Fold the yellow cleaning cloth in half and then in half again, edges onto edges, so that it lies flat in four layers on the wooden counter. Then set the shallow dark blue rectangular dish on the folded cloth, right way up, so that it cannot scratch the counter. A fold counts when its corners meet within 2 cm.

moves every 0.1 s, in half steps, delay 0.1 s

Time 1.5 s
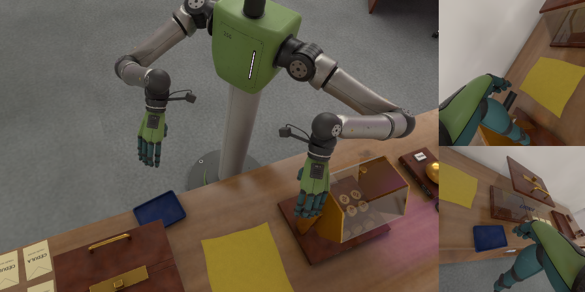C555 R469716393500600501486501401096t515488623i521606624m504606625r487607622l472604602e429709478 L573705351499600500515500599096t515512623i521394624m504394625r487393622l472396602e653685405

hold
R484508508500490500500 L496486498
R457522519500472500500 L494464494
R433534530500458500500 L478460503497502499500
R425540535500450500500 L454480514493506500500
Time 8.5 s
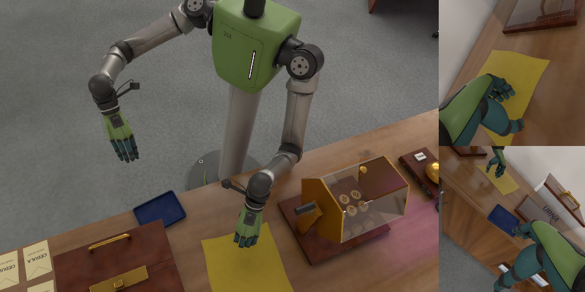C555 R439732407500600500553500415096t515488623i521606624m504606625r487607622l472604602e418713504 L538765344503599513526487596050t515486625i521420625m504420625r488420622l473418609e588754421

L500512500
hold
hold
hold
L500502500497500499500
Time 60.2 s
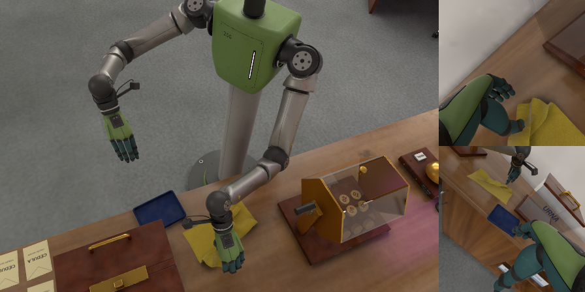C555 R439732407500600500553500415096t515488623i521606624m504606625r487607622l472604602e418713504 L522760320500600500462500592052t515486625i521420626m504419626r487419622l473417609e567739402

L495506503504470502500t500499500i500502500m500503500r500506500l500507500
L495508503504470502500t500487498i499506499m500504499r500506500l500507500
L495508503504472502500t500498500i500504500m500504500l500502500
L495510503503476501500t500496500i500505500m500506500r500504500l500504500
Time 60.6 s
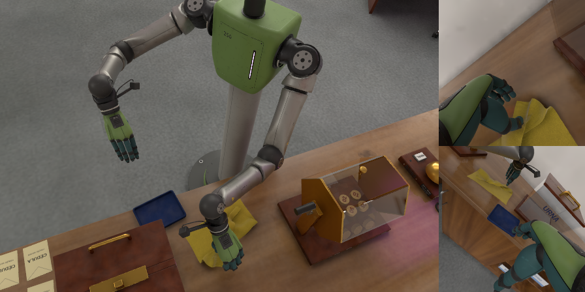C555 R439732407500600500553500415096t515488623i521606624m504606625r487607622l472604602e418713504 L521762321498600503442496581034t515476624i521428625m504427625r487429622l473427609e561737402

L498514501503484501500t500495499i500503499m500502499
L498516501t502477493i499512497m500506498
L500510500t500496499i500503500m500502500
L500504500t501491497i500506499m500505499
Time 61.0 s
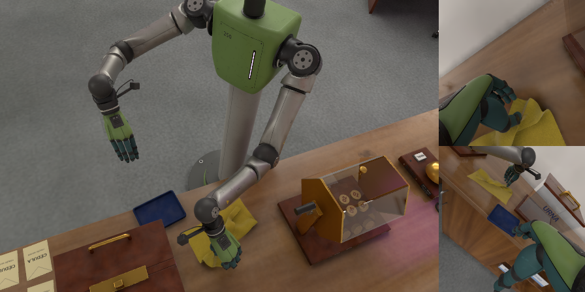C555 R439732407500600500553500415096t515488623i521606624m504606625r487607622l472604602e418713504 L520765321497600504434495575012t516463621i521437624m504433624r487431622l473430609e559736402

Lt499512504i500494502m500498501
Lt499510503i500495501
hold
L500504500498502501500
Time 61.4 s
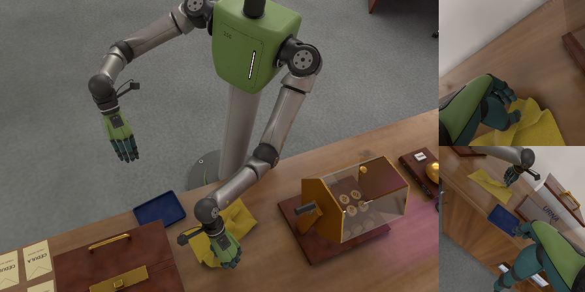C555 R439732407500600500553500415096t515488623i521606624m504606625r487607622l472604602e418713504 L520765321497600504434495575024t515472624i521433625m504433625r487432622l473430609e559736402

L502510499
L502512499
L500510500
L498510501
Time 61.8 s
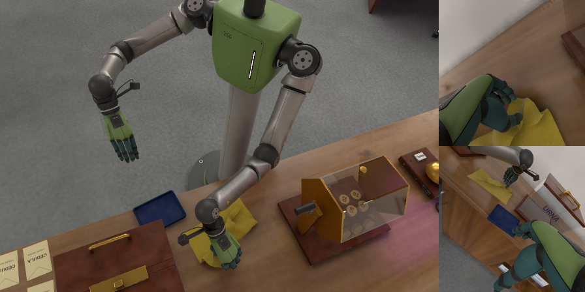C555 R439732407500600500553500415096t515488623i521606624m504606625r487607622l472604602e418713504 L520767321497600504435495576027t515474625i521432625m504432625r487432622l473430609e559737403

L500510500
L500510500
L500510500
L500510500
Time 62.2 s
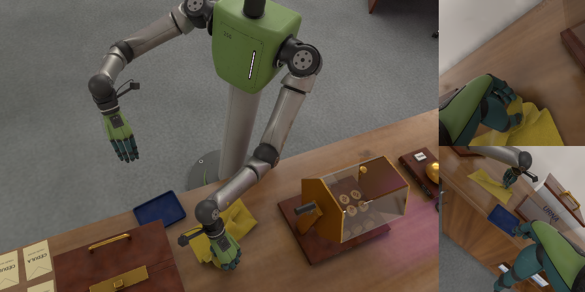C555 R439732407500600500553500415096t515488623i521606624m504606625r487607622l472604602e418713504 L520769321496600503435495576027t515474625i521432625m504432625r487432622l473430609e559737403

L500500500
hold
hold
hold
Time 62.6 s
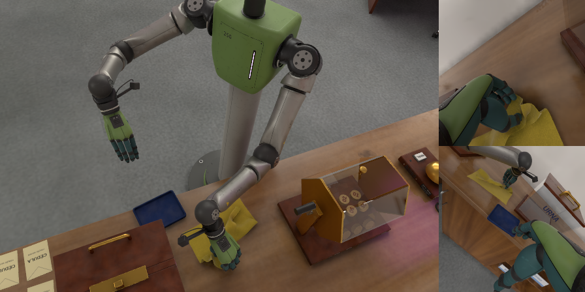C555 R439732407500600500552500415096t515488623i521606624m504606625r487607622l472604602e418713504 L520769321497600504435495576027t515475625i521432625m504432625r487432622l473430609e559737403

hold
hold
L501504502
L501508502
hold
L501508502
Li501499501
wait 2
L498510501499500498500t500499499
L498510501498500497500t500499500i500498500
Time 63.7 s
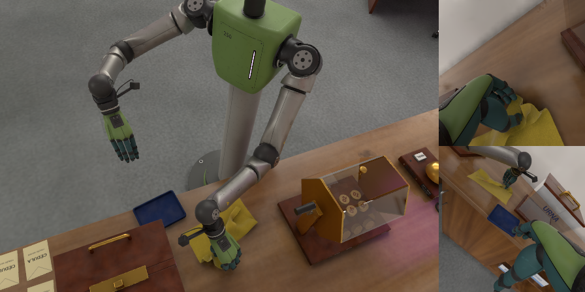C555 R439732407500600500553500415096t515488623i521606624m504606625r487607622l472604602e418713504 L520769321497600502435496576027t515475624i521433626m504432625r487432622l473430609e559737403

L499512503497500495500
L499510503497500495500
Lt501500500
hold
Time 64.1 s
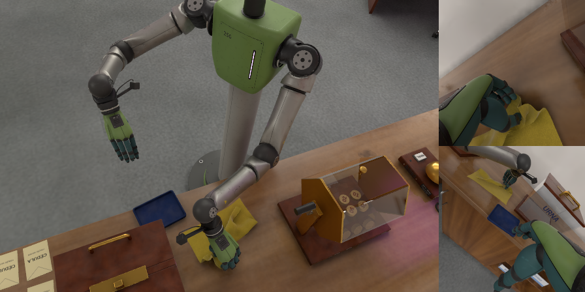C555 R439732407500600500552500415096t515488623i521606624m504606625r487607622l472604602e418713504 L520769321499600500435500576027t514474624i521431626m504432625r487432622l473430609e559738404

Li500501500
hold
L503512501499500498500
hold
Lt502501501
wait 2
L500512500502500499500
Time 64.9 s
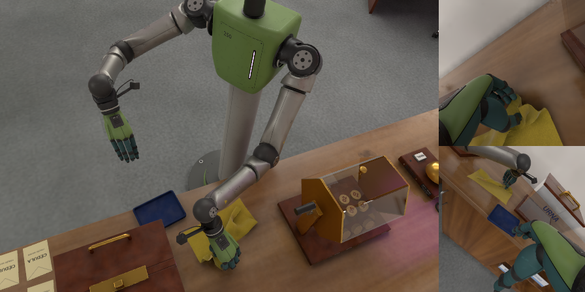C555 R439732407500600500553500415096t515488623i521606624m504606625r487607622l472604602e418713504 L520769321499600499435500576027t515474624i521432626m504432625r487432622l473430609e559738404

L500512500504500502500
hold
hold
hold
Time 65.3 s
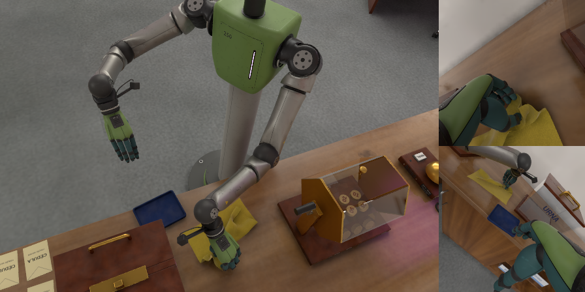C555 R439732407500600500553500415096t515488623i521606624m504606625r487607622l472604602e418713504 L520769321498600501435498576026t514474624i521432625m504432625r487432622l473430609e559738404

hold
Li499500500
Lt503502500
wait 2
L499510503t502498500i500503500m500503500r500504500l500503500
L499510506t501496500i500505500m500505500r500506500l500505500
L497510507t500496500m500505500r500506500l500505500
L496510505t500496500i500505500m500504500l500504500
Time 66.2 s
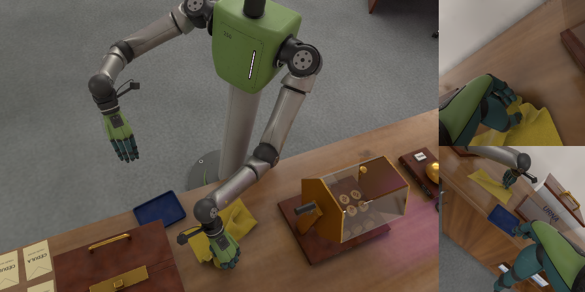C555 R439732407500600500552500415096t515488623i521606624m504606625r487607622l472604602e418713504 L520769321498600501435498576020t515471624i520436625m504436625r487437622l472434609e559738404

L496510505t500497500
L497510507t500499500i501500500m500501500r500501500l500502500
Lt502486496i500508497m500505498r500506500l500506500
Lt503473489i499515494m500509496l500506500
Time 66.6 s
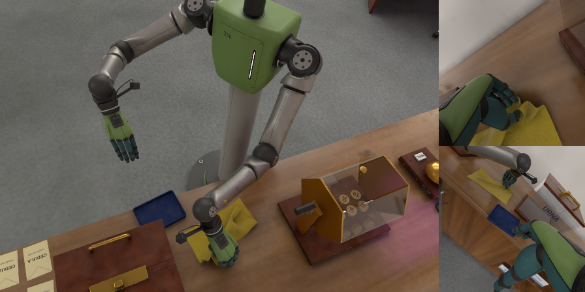C555 R439732407500600500553500415096t515488623i521606624m504606625r487607622l472604602e418713504 L519769322498600501435498576012t515467623i521440625m504439625r487440622l472438609e559738404

Lt504471487i499516494m500509496
Lt502484493i500509497m500505499r500502499l500502500
Lt500513505i501492503m500493503r500495500l500495500
Li501491503r500494500l500494500
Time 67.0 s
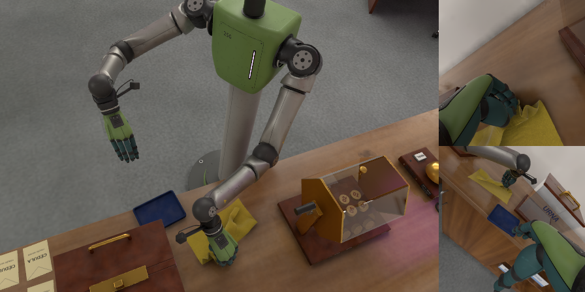C555 R439732407500600500553500415096t515488623i521606624m504606625r487607622l472604602e418713504 L519770322498600501435498576000t515455620i521446623m504445623r487443622l472441609e559738405

Lt500512504i500490503
Lt500508502i500490503m500496502
Lt500507502i500491503
L500502500500500500500t500506502m500498501
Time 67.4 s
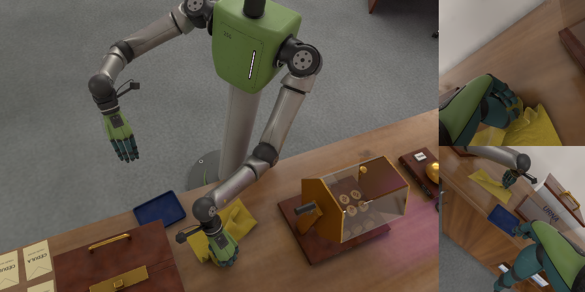C555 R439732407500600500553500415096t515488623i521606624m504606625r487607622l472604602e418713504 L519769322498600501435498576010t515465624i521441625m504440625r487438622l473436609e559738405

Lt500506502i501492502m500498501
Lt500504501m500499500
L500504500m500501500
hold
L500500500t500507500i500493500m500497499r500497500l500497500
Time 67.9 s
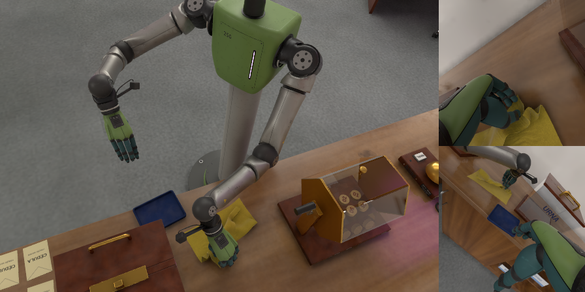C555 R439732407500600500553500415096t515488623i521606624m504606625r487607622l472604602e418713504 L519769322498600500435498576015t515468625i521437626m504439626r487438622l473436609e559738405

L500488500502500499500t500513500i500486500m500491500r500491500l500491500
L502478499502504499500t500520499i500481498m500486500r500486500l500488500
L502476499502514499500t500514499i500488499m500485500r500486500l500487500
L502484499502522499500t500506500i500496500l500490500
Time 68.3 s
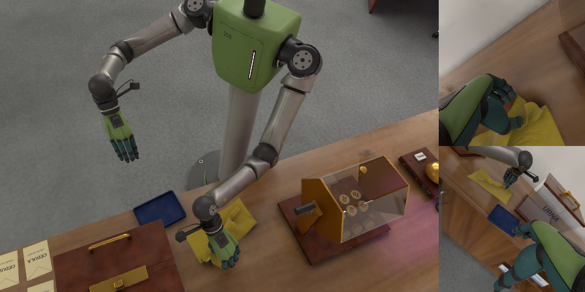C555 R439732407500600500553500415096t515488623i521606624m504606625r487607622l472604602e418713504 L519765322499600502438498579049t515486624i521419625m504425625r487425622l473424610e560738404

L503488498499528498500i500502500
L504490499499532498500t500499500m500499500r500498500
L504490499500532500500
L503492498500532500500
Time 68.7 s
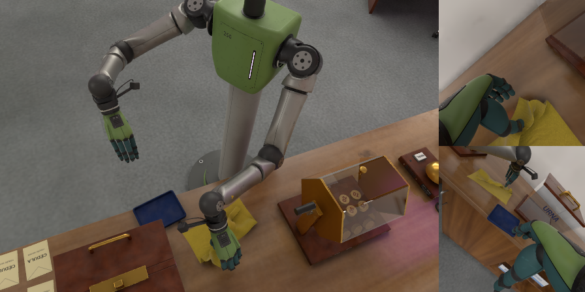C555 R439732407500600500553500415096t515488623i521606624m504606625r487607622l472604602e418713504 L520763322500600501458499591050t515486624i521421625m504420625r487420622l473418609e566740404

L504496499500532500500
L504498499501532502500
L504500499499532503500
L504502499498530501500
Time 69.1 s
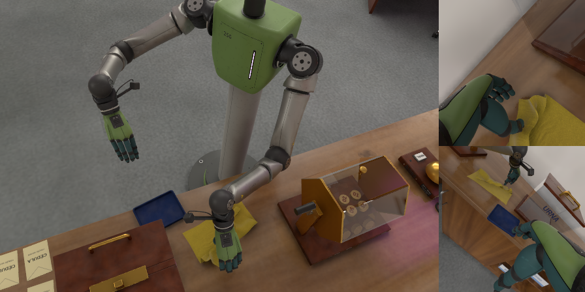C555 R439732407500600500552500415096t515488623i521606624m504606625r487607622l472604602e418713504 L521762322500600501482499598050t515486624i521421625m504421625r487420622l473418609e572742404

L503502501500528500500
L504500499500524500500
L502500499500514500500
hold
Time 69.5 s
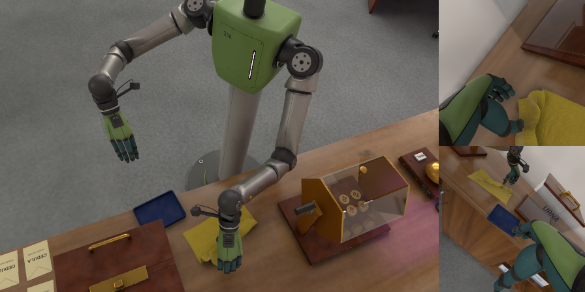C555 R439732407500600500552500415096t515488623i521606624m504606625r487607622l472604602e418713504 L522762322500600500499500600050t515486624i521421625m504421625r487420622l473418609e577743404

hold
L500500500
L498502501500502500500
L494504502501514502500
L488504501503526501500
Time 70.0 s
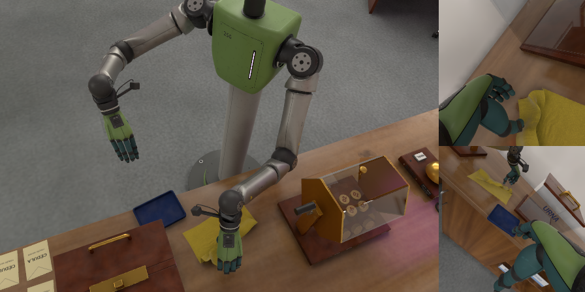C555 R439732407500600500552500415096t515488623i521606624m504606625r487607622l472604602e418713504 L521763322500600501501499600050t515486624i521421625m504421625r487420622l473418609e578743404

L488504501504530499500
L491506501503526501500
L498514501501516502500
L501516502
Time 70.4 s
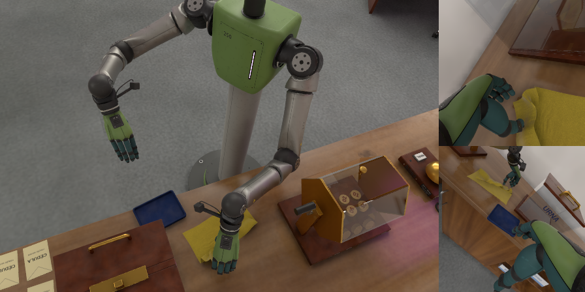C555 R439732407500600500553500415096t515488623i521606624m504606625r487607622l472604602e418713504 L519764322500600502521498598050t515486624i521421625m504421625r487420622l473418609e580743404

L501510502
L500504500
hold
hold
